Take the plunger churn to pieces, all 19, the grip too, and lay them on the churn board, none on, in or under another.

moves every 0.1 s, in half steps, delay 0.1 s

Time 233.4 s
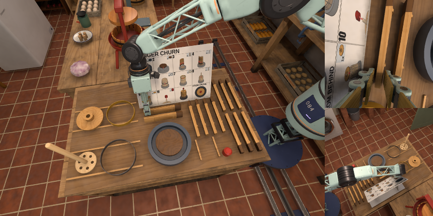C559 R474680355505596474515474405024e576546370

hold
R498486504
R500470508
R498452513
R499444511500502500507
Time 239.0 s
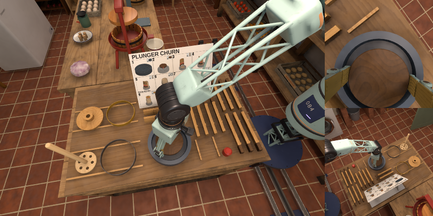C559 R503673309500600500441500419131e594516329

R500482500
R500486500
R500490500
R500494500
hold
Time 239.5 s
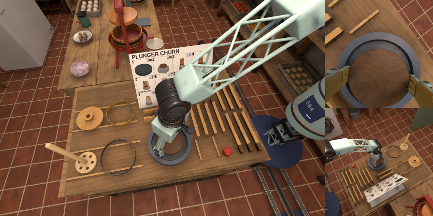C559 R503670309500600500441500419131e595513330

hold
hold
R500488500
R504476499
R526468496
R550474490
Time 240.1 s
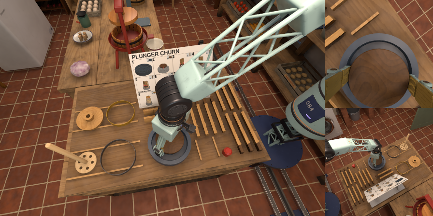C559 R504667309500600500441500419131e596512330

R569484487
R579494483
R583500482
R583500482
R583500482
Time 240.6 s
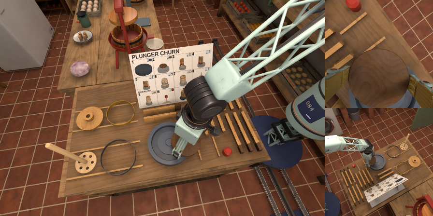C559 R524664304498600500441499419131e606499328

R583500482
R583502482
R577506484
R559522488
R539534492
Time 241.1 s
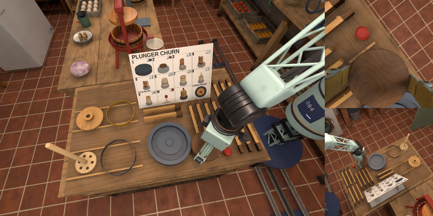C559 R544665300498600500441499419131e616489324

R519544497
R504540499
R499532501
R500526500
R500512500
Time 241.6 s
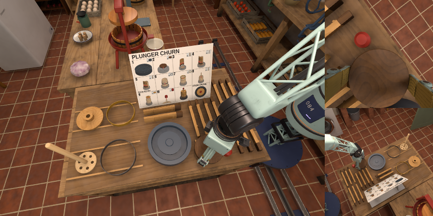C559 R549675299501600500441500419131e613494321

hold
R500498500
hold
hold
R500504500
R500508500
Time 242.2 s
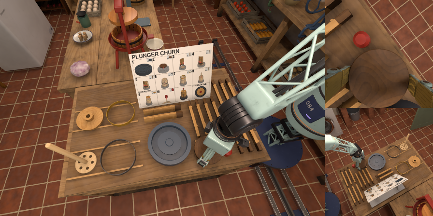C559 R549677299500600500441500419131e612495321

R499512501
R500512503
R501514501
R501514501
R500512500
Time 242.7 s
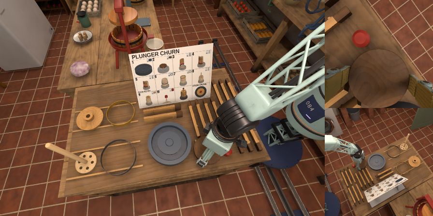C559 R549680299500600500441500419131e610497320

R499508501
hold
hold
hold
hold
R500500500500500500515
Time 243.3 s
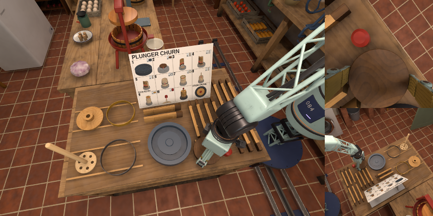C559 R549682300500600500441500419131e609498320

R500500500500500500510
hold
hold
hold
hold
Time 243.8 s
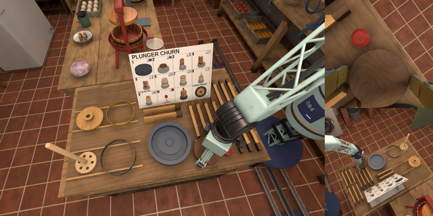C559 R549682300500600500441500419142e609498320

hold
hold
R501486499
R501472499
R500456500
R500448500500500500506
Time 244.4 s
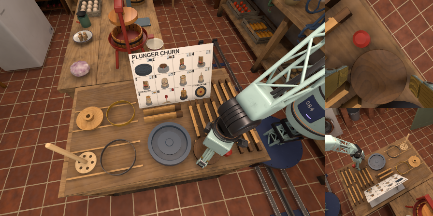C559 R549678299500600500441500419142e611496321

R500434500
R501420499501500499516
R501410501
R503402506500500497507
R501400516
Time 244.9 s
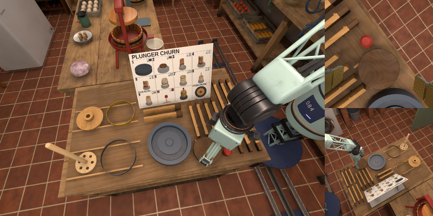C559 R549657300499600500441499419160e621484324

R500402524500500497504
R501404531
R502404536500500497503
R504406537
R504408537501500499504
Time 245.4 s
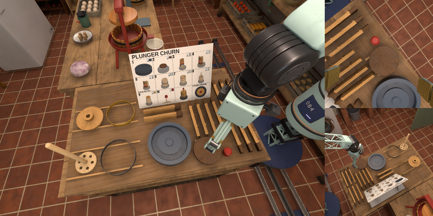C559 R550633306499600499441499419170e635471332

R502408538
R504410537
R502426533
R501446526
R498472513
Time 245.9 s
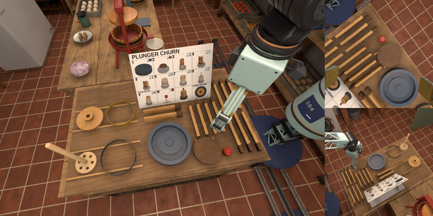C559 R551609316499600499441498419174e648461340

R501492504
hold
hold
hold
hold
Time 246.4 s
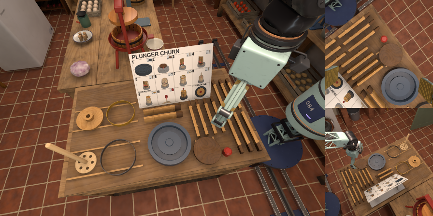C559 R551606317500600500441500419174e649460341

hold
hold
hold
hold
hold
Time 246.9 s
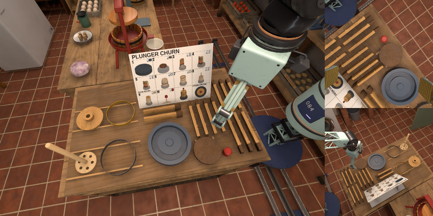C559 R551606317500600500441500419174e649460341

hold
hold
hold
hold
hold
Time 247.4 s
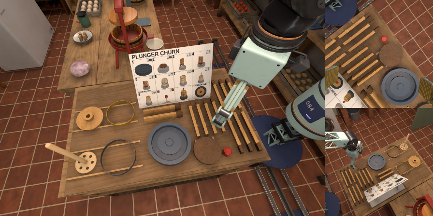C559 R551606317500600500441500419174e649460341

done
